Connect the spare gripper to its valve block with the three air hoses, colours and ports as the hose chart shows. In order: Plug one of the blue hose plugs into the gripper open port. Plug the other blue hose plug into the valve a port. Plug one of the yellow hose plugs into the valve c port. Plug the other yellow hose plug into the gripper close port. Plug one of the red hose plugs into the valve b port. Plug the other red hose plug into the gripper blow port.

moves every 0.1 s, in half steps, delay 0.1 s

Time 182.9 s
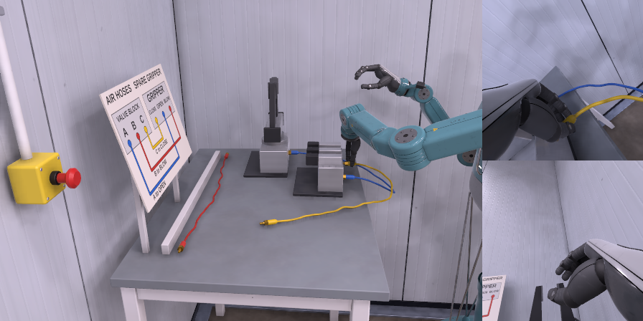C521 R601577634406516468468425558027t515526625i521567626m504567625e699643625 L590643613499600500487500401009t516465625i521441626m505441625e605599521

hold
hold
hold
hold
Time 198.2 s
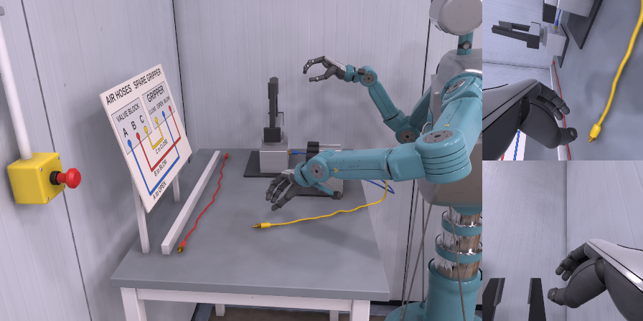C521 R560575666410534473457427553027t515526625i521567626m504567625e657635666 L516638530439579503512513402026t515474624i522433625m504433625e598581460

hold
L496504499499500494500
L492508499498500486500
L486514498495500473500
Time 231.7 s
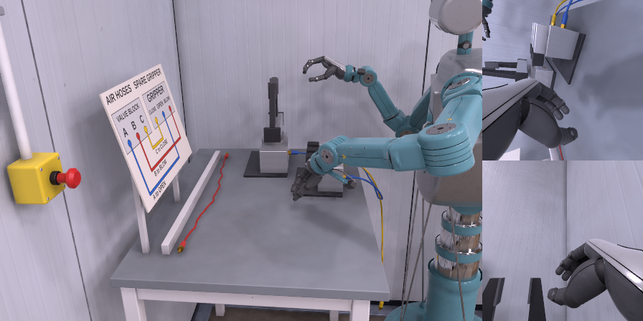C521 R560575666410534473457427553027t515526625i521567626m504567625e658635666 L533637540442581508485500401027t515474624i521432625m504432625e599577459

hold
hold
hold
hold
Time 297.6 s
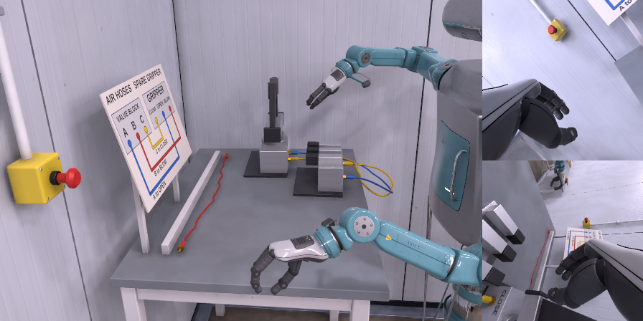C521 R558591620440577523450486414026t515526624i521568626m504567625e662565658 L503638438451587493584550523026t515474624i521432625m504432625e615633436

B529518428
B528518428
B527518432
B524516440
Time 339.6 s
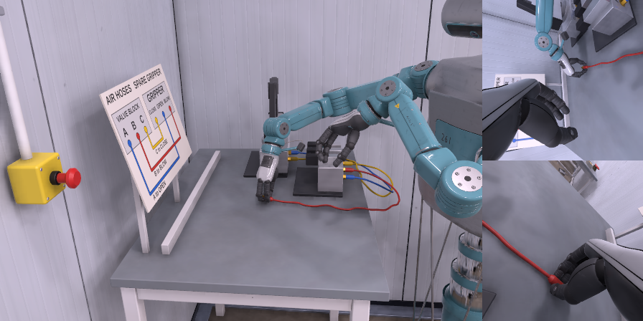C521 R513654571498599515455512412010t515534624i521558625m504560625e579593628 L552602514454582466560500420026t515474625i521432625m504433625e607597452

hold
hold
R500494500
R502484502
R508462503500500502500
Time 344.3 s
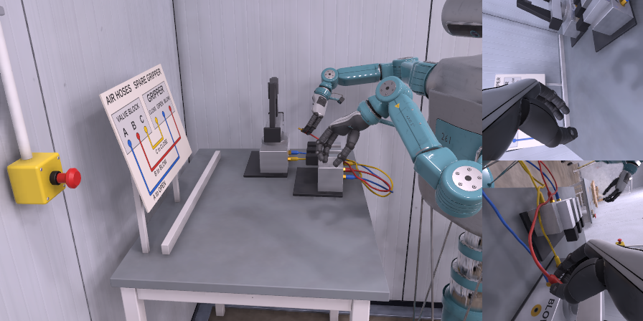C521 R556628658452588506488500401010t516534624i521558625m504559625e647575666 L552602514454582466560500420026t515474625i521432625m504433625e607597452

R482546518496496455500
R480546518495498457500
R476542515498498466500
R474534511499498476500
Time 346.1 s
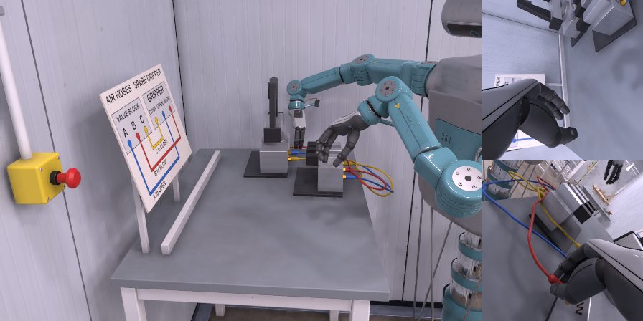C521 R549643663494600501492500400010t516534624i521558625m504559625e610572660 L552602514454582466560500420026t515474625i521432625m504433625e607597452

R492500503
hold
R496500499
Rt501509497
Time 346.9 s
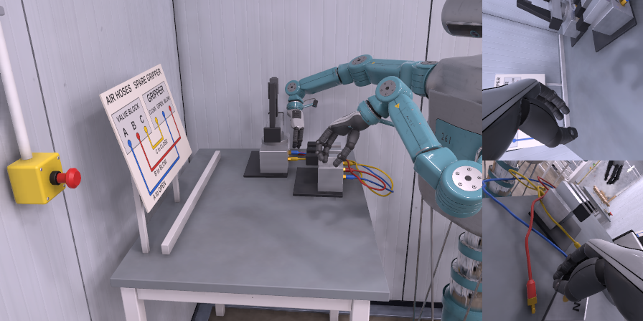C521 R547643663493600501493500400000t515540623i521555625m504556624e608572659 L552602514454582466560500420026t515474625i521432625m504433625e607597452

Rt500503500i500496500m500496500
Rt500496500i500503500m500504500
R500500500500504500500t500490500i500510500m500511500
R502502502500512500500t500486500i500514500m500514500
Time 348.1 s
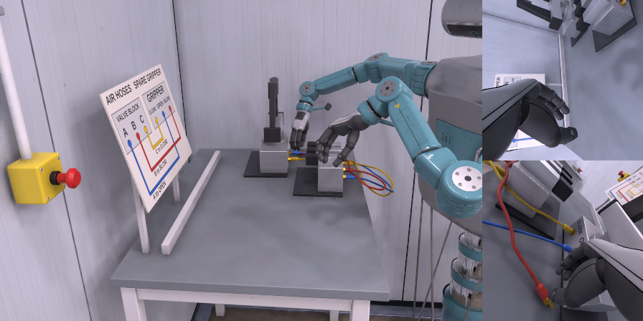C521 R550646666497600505443502418026t515526624i521567625m504567625e624572665 L552602514454582466560500420026t515474625i521432625m504433625e607597452

R507516505500538498500
R505524505500530500500
R503530504502520500500
R502532502t500502500i500498500m500498500
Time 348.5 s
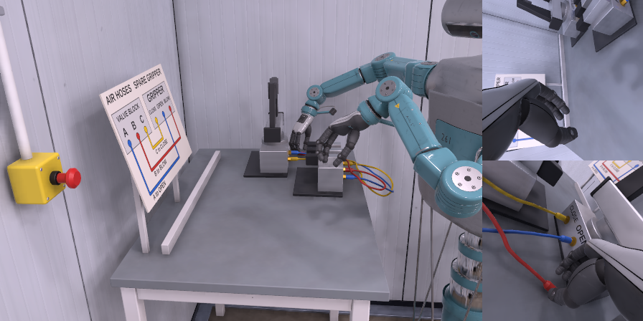C521 R552650667499600506425503434026t515526624i521567625m504567625e631572666 L552602514454582466560500420026t515474625i521432625m504433625e607597452

R500526500t500504499i500497499
R500516500500500500500t501509498i500494499m500497499
Rt501513497i500492498m500496499
Rt500502501i500497501m500496500
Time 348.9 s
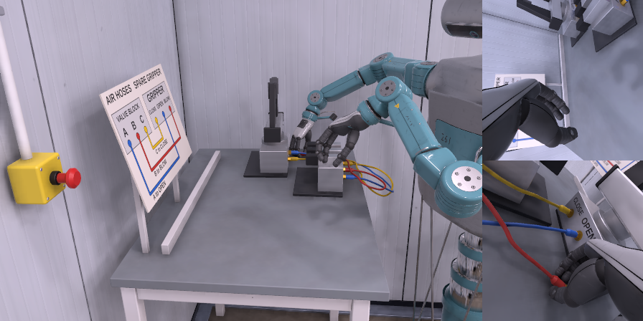C521 R552654667499600506423503436018t516532623i521563625m504565625e630572666 L552602514454582466560500420026t515474625i521432625m504433625e607597452

R500502500t499496502i500499501m500496501
Rt500498500i500501500m501500500
Rt501508497i500498499m500500499
Rt502516495i499491497m500495498
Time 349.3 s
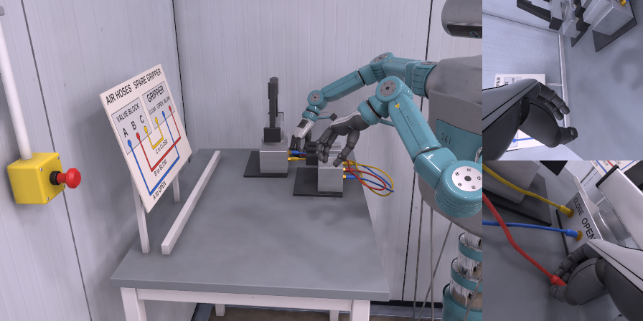C521 R552654667499600506423503436015t515532624i521561625m504562625e630572666 L552602514454582466560500420026t515474625i521432625m504433625e607597452

Rt501514496
Rm500493498
hold
Rm500495498
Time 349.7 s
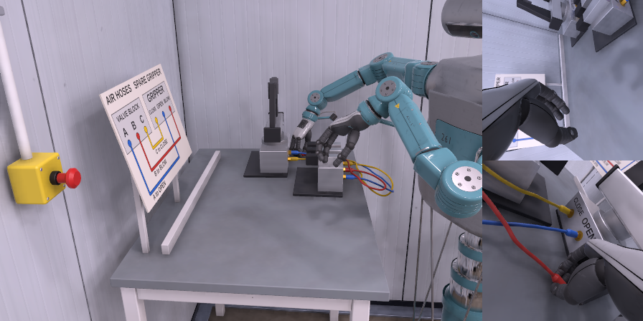C521 R552654667499600506423503436010t516535623i521559624m504561625e630572666 L552602514454582466560500420026t515474625i521432625m504433625e607597452

hold
R500498500500498500500
R502492500500494500500
R500482500500486500500
R500474498500476502500
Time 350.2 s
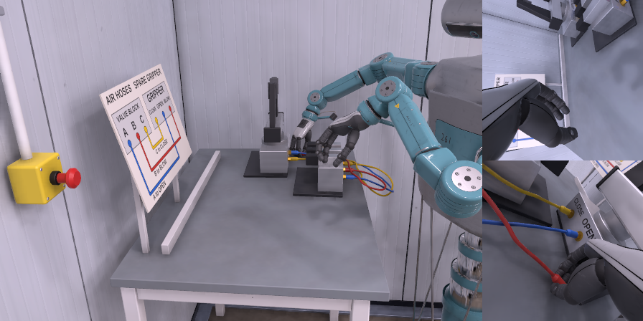C521 R552653667499600506424503435010t516535623i520559624m504561625e630572666 L552602514454582466560500420026t515474625i521432625m504433625e607597452

R501472496500466502500
R501478496500458502500
R499482496499454504500
R497486494499452504500
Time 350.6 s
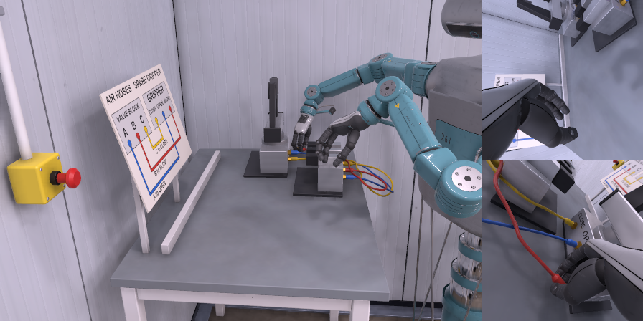C521 R552648666496600506441502419010t516535623i520559625m504561625e628573665 L552602514454582466560500420026t515474625i521432625m504433625e607597452

R499490494500452502500
R497490494500450502500t499512496
R497492496500452502500
R497492494500456502500
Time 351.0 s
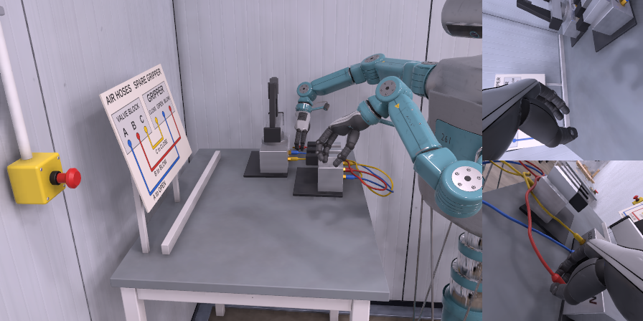C521 R552646665492600503472501404010t516535623i520559625m504560625e620572663 L552602514454582466560500420026t515474625i521432625m504433625e607597452

R497494496500464502500
R496496498500476502500
R496498498500486500500
hold
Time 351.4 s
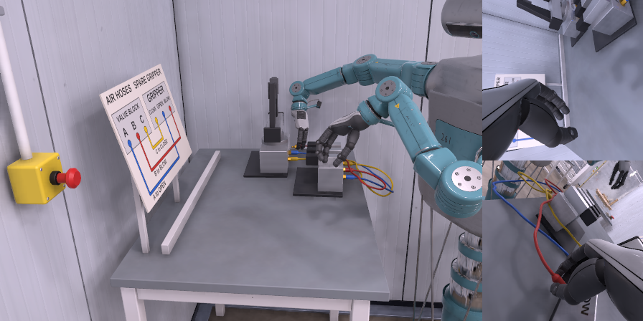C521 R551644664490599500498500400010t516535623i520560625m504560625e612572661 L552602514454582466560500420026t515474625i521432625m504433625e607597452

hold
hold
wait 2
R498500502500498498500
R496498501t498511497i500491497m501497499
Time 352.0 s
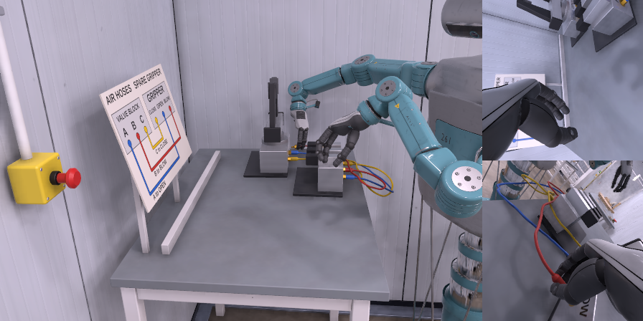C521 R551644664490600500500500400010t516535623i520560625m504560625e611573660 L552602514454582466560500420026t515474625i521432625m504433625e607597452

R492496503501496496500
R488496502499496494500
R488498502
hold
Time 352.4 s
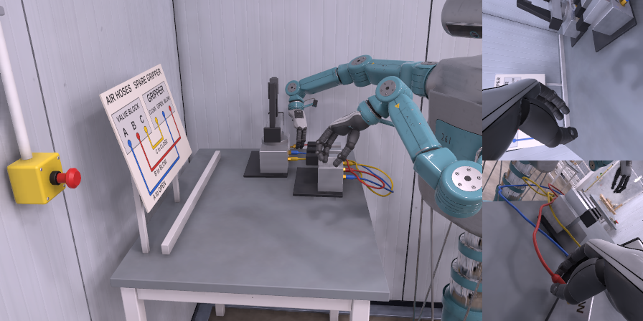C521 R549644664493600500502500400010t515535624i521559625m504561625e606573658 L552602514454582466560500420026t515474625i521432625m504433625e607597452

hold
R498500500
hold
hold
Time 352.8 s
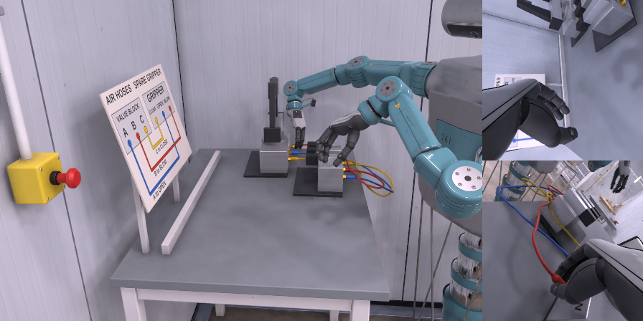C521 R549644664494600499503500400010t515535624i521559625m505561625e605573657 L552602514454582466560500420026t515474625i521432625m504433625e607597452

R500500500
R502500498502502502500
R506502497501510508500
R508502497500518516500
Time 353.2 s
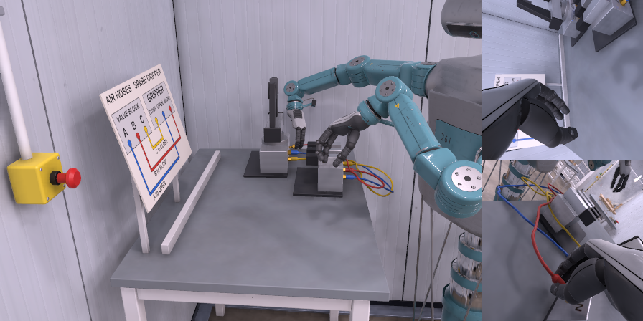C521 R549644664493600500501500400010t515535624i521559625m505561625e606573658 L552602514454582466560500420026t515474625i521432625m504433625e607597452

R508502497500518516500
R506502497500514514500
R502500496501508508500
R500500500499504504500
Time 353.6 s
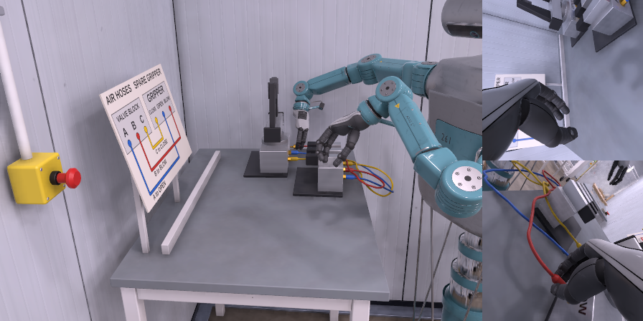C521 R550644663482598502490500401010t514535624i521559624m505561625e617572663 L552602514454582466560500420026t515474625i521432625m504433625e607597452

hold
Rt500512496
hold
R500500500500502500500t501514495i500491497m500496498
R498498500500506500500
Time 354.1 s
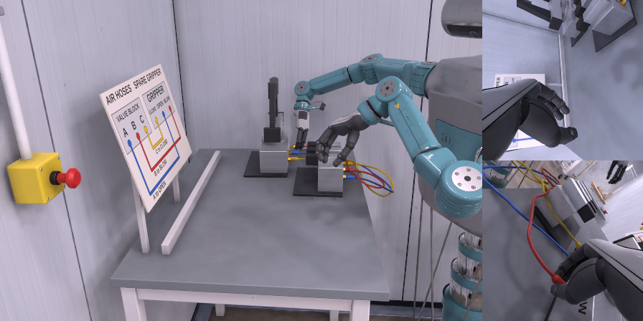C521 R550644664482598502489500401010t514535624i521559624m505561625e619572663 L552602514454582466560500420026t515474625i521432625m504433625e607597452

R496498499500508500500t501515495i500489496m500494498
R494498501
R492500503
R490500501
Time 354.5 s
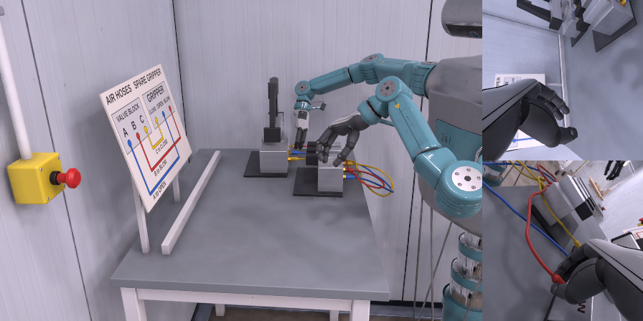C521 R549644664482598503485500401010t515535624i522559625m505561625e619572663 L552602514454582466560500420026t515474625i521432625m504433625e607597452

R490500501
R490498501500500502500
R490498501
R488498500501500504500
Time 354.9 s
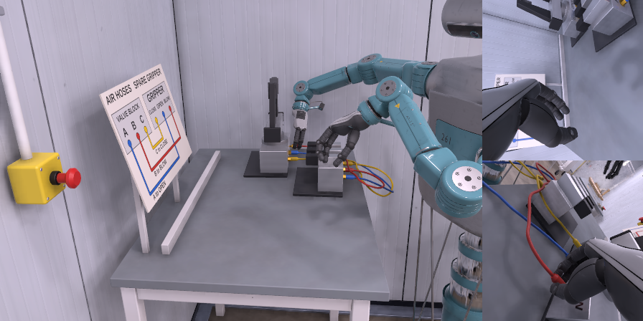C521 R548644664482598502485500401010t516535624i522559625m505561625e617572663 L552602514454582466560500420026t515474625i521432625m504433625e607597452

hold
hold
hold
R496500501t499508497i499495498m500497499
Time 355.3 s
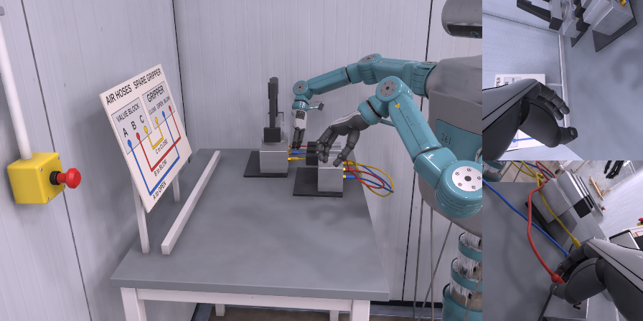C521 R547644664481598503485500401010t516535624i522559625m505560625e617572663 L552602514454582466560500420026t515474625i521432625m504433625e607597452

R498500500500500500500t501500500i500499500m500499500
R500500500499500492500t500499500i500501500m500501500
R502500498498498484500t500498500i500502500m500502500
R508502497497496479500
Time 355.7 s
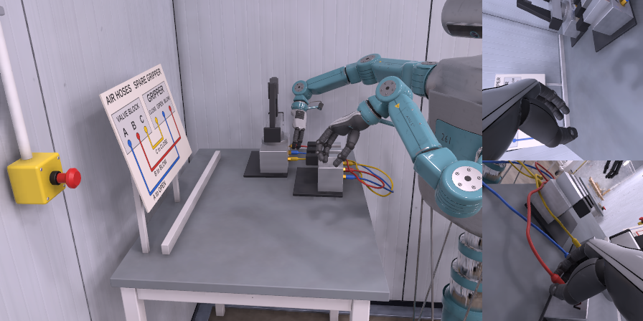C521 R547644664484599502485500401013t517533624i522560625m505561625e616572662 L552602514454582466560500420026t515474625i521432625m504433625e607597452

R513502496496496481500
R510500497498498488500
hold
hold
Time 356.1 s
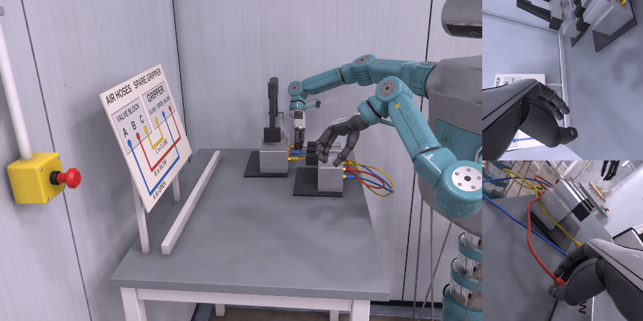C521 R549644663495600500487500401015t516532624i522561625m505563625e611573660 L552602514454582466560500420026t515474625i521432625m504433625e607597452

Rt499501501i499499501m500497500
Rt499503501i499497501m500495500
hold
Ri500494500
Rt499500499i500494499m500500499
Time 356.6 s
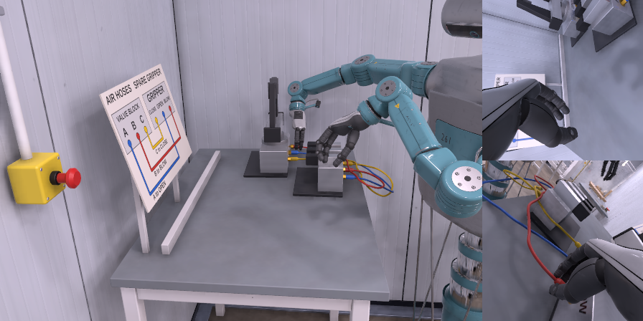C521 R549644663495600500487500401012t516533625i521559626m505560626e611573660 L552602514454582466560500420026t515474625i521432625m504433625e607597452

hold
Rt501516495i499492497m500494498
Rt503529489i499485493m500490496
Rt502526491m500491497
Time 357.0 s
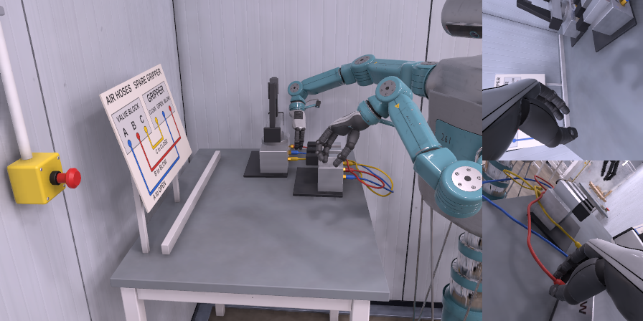C521 R549644663495600500487500401010t515533624i521556626m505559625e611573660 L552602514454582466560500420026t515474625i521432625m504433625e607597452

Rt502525490
Rt502526489i498484493m500491496
R496498501502500502500
R494496501
R492496501t503527488i499483492
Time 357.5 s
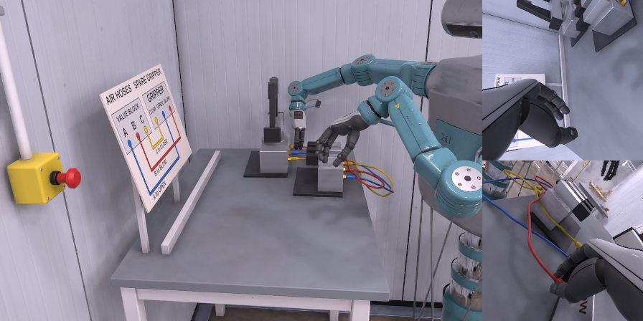C521 R549644663495600501487500401007t516535624i520556625m504559625e611573660 L552602514454582466560500420026t515474625i521432625m504433625e607597452

R492498501500502502500t503531486i499480491m501489495
Rt504534484i500478489m501488494
Rt504535483i498477489m501487494
R494498501500500502500
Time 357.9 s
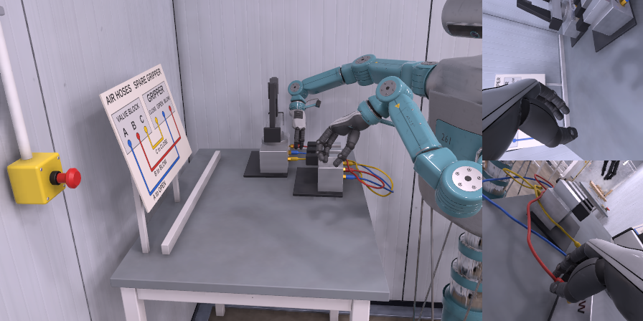C521 R549644663494600501487500401006t517536624i525555625m504559625e611572660 L552602514454582466560500420026t515474625i521432625m504433625e607597452

hold
hold
R488498500
R484498502
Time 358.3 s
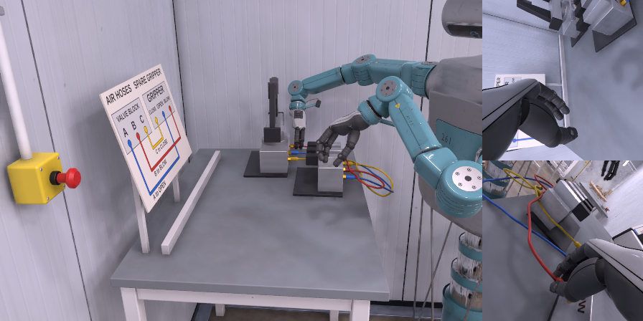C521 R549644663494600501487500401006t517536624i523556625m505559626e611572660 L552602514454582466560500420026t515474625i521432625m504433625e607597452

R479498503501500504500
R475498503501502506500
R473498503
R473496503499502506500
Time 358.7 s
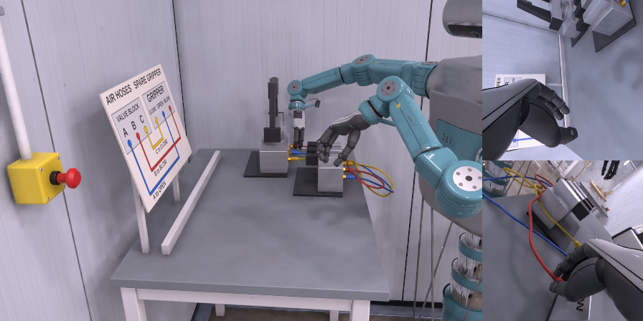C521 R548644664493600501487500401007t518537624i523556626m505560626e610573660 L553602514454582466560500420026t515474625i521432625m504433625e607597452

R473496503
hold
hold
R478496501
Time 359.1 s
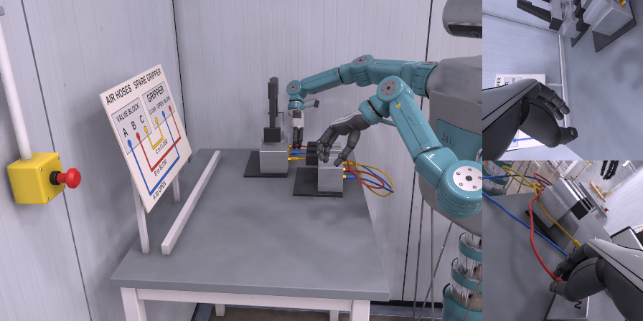C521 R547644664493600501488500401007t518537624i523556626m505560626e609573659 L553602514454582466560500420026t515474625i521432625m504433625e607597452

hold
hold
R486498500500502500500
R492498499501502496500
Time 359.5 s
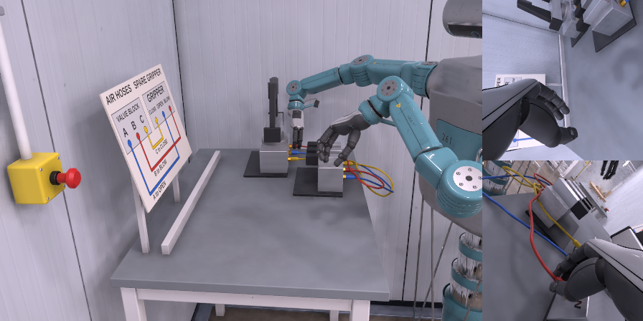C521 R547644664493600501488500401007t518537624i524556626m505560626e608573659 L553602514454582466560500420026t515474625i521432625m504433625e607597452

R502500498
R510500499
R510500499
Rt503534483m500486493
